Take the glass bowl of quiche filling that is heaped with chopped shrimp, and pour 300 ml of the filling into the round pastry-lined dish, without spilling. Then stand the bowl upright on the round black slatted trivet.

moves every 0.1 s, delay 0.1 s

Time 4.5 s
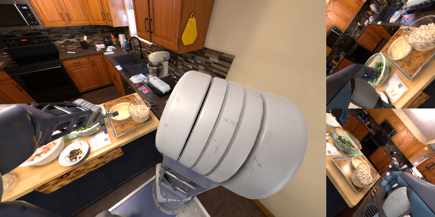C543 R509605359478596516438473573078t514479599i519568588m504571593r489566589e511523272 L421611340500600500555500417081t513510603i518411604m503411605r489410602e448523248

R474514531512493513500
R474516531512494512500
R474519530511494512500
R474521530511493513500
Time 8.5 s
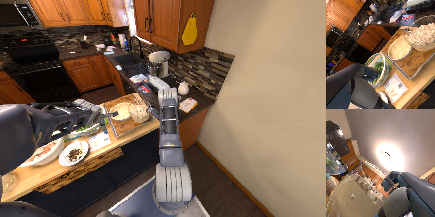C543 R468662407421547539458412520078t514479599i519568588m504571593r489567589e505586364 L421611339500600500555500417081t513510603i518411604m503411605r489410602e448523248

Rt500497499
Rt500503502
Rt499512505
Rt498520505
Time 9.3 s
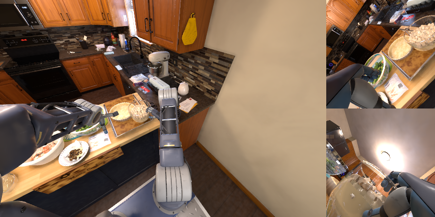C543 R468662407421547539458412520043t511513606i519568588m504571593r489567589e505586364 L421611339500600500555500417081t513510603i518411604m503411605r489410602e448523248

Rt504532492
Rt503531491
Rt502531491
Rt502531490
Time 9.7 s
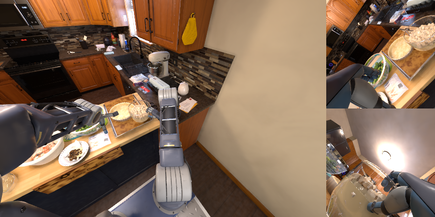C543 R468662407422548539456412521035t512523606i519570588m504571593r489570590e505586364 L421611339500600500555500417081t513510603i518411604m503411605r489410602e448523248

Rt501530490
R499497499
R499494499
R499490500
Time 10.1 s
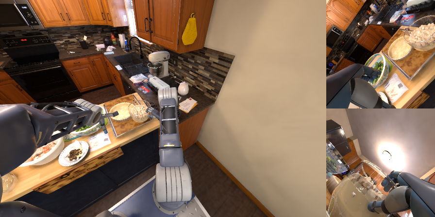C543 R468662407422549539456413521034t511524606i519570589m504571593r489571590e505586364 L421611339500600500555500417081t513510603i518411604m503411605r489410602e448523248

R500487500
R500486499
R501485499
R502483499t505530490
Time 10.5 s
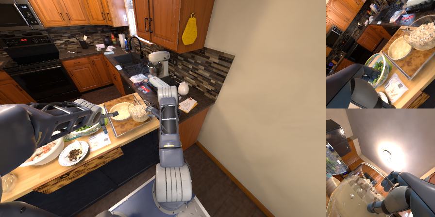C543 R468659407422550538455413522036t511522607i519570590m504571593r489569590e505583363 L421611339500600500555500417081t513510603i518411604m503411605r489410602e448523247

R503479498
R502479498
R501478498t502534490
R500477498t499536489
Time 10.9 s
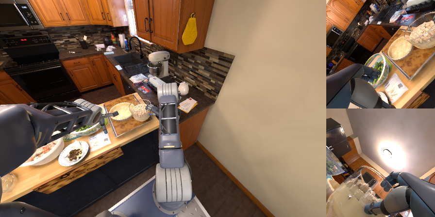C543 R468654407423552538454414524040t515517607i518569592m504571593r489566591e504577361 L421611339500600500555500417081t513510603i518411604m503411605r489410602e448523247

R500475498t497536489
R501475499505499507500
R501476499506499509500
R501479498
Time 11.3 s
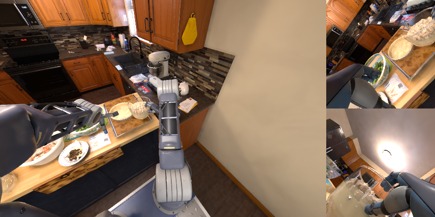C543 R468647407423551538455414523040t513517607i518569592m504571593r489567591e504571358 L421611339500600500555500417081t513510603i518411604m503411605r489410602e448523247

R501485498
hold
R501494498504500505500
hold
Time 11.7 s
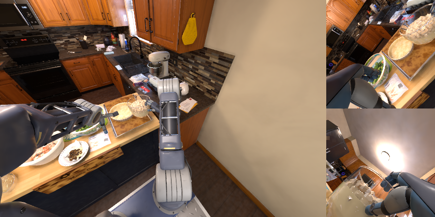C543 R468644407422549538456413523040t512517607i518569592m504571593r489567591e505569356 L421611339500600500555500417081t513510603i518411604m503411605r489410602e448523247

R501493498505500507500
hold
R501493498505500507500
hold
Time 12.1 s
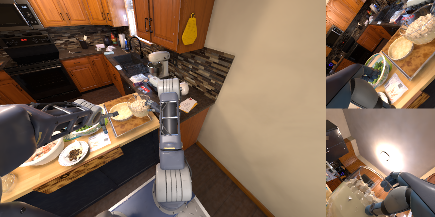C543 R468644407422549539457413522040t512517607i518569592m504571593r489567591e505569357 L421611339500600500555500417081t513510603i518411604m503411605r489410602e448523247

hold
hold
R500493498505499506500
hold
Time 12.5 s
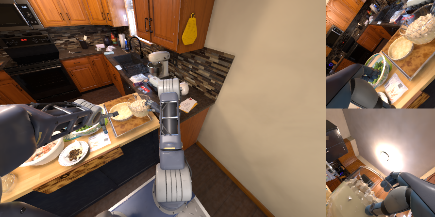C543 R468644407422548539457412522040t512517607i518569592m504571593r489567591e505569357 L421611339500600500555500417081t513510603i518411604m503411605r489410602e448523247

hold
hold
hold
hold
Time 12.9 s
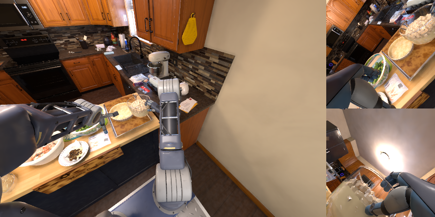C543 R468644407421548539457412521040t512517607i518569592m504571593r489567591e505570357 L421611339500600500555500417081t513510603i518411604m503411605r489410602e448523247

hold
hold
hold
hold
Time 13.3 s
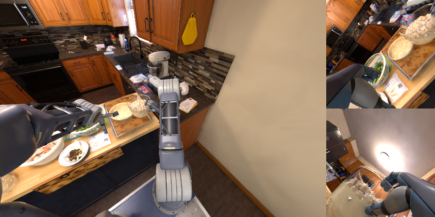C543 R468644407421548539457412521040t512517607i518569592m504571593r489567591e505570357 L421611339500600500555500417081t513510603i518411604m503411605r489410602e448523247

hold
hold
hold
hold
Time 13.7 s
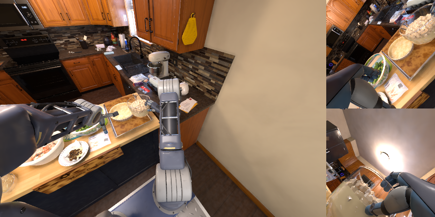C543 R468644407421548539457412521040t512517607i518569592m504571593r489567591e505570357 L421611339500600500555500417081t513510603i518411604m503411605r489410602e448523247

hold
hold
hold
hold
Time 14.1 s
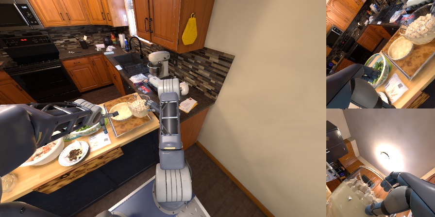C543 R468644407421548539457412521040t512517607i518569592m504571593r489567591e505570357 L421611339500600500555500417081t513510603i518411604m503411605r489410602e448523247

hold
hold
hold
hold
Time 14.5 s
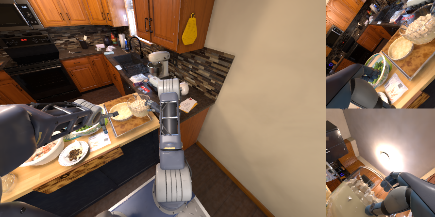C543 R468644407421548539457412521040t512517607i518569592m504571593r489567591e505570357 L421611339500600500555500417081t513510603i518411604m503411605r489410602e448523247

hold
hold
hold
hold
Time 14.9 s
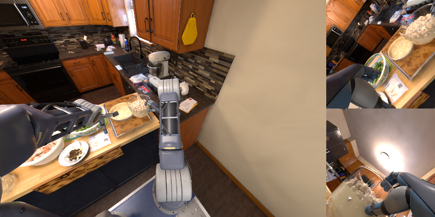C543 R468644407421548539457412521040t512517607i518569592m504571593r489567591e505570357 L421611339500600500555500417081t513510603i518411604m503411605r489410602e448523247

hold
hold
hold
hold
